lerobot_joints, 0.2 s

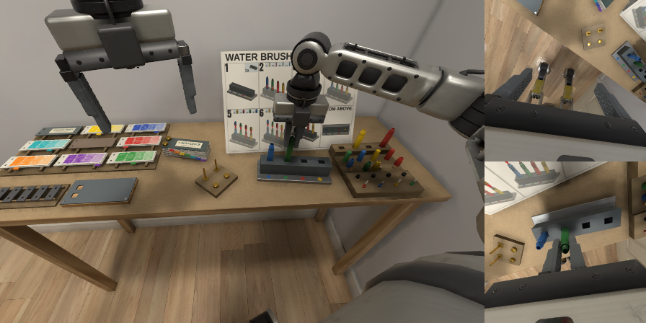R joints 75 64 -70 105 85 -97 68, 428 -313 120, 0 0 -100, -47 -88 0, 15. L joints 109 10 -80 85 108 -104 79, 403 -15 292, 0 0 -100, 0 -100 0, 110. Torso joints 372. Camera 114 -33 447, 65 -29 -71, -41 -91 0
{"right_j1.pos": 74.8, "right_j2.pos": 63.7, "right_j3.pos": -70.4, "right_j4.pos": 105.0, "right_j5.pos": 85.0, "right_j6.pos": -97.3, "right_j7.pos": 67.8, "right_grip.pos": 13, "left_j1.pos": 108.6, "left_j2.pos": 9.7, "left_j3.pos": -79.8, "left_j4.pos": 84.5, "left_j5.pos": 107.5, "left_j6.pos": -104.5, "left_j7.pos": 78.8, "left_grip.pos": 100, "t1.pos": 371.7}

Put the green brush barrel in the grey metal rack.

{"right_j1.pos": 74.2, "right_j2.pos": 63.8, "right_j3.pos": -70.6, "right_j4.pos": 104.8, "right_j5.pos": 84.5, "right_j6.pos": -96.6, "right_j7.pos": 67.5, "right_grip.pos": 0, "left_j1.pos": 108.5, "left_j2.pos": 9.7, "left_j3.pos": -79.8, "left_j4.pos": 84.5, "left_j5.pos": 107.5, "left_j6.pos": -104.5, "left_j7.pos": 78.8, "left_grip.pos": 100, "t1.pos": 371.7}
